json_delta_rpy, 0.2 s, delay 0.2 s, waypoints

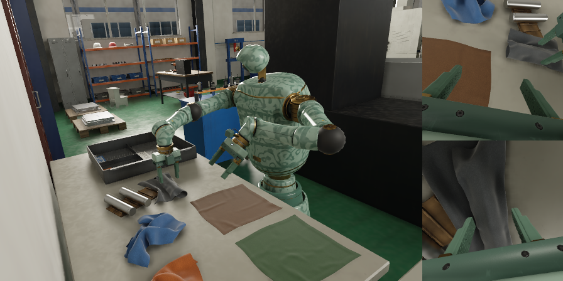R 642 -4 46, 0 0 -100, -100 0 0, 62. L 509 186 117, 69 -18 -70, -12 -98 13, 100. Base. Camera 1020 1025 570, -48 -82 -32, -85 52 -7

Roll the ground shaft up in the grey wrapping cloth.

{"right": {"position": {"x": -0.2, "y": -0.2, "z": -10.0}, "rotation": {"roll": 0.4, "pitch": 0.1, "yaw": 0.0}}, "left": {"position": {"x": 0.2, "y": -0.4, "z": -0.3}}, "base": {"forward": -0.1, "left": -0.4, "turn_left": 0.0}}
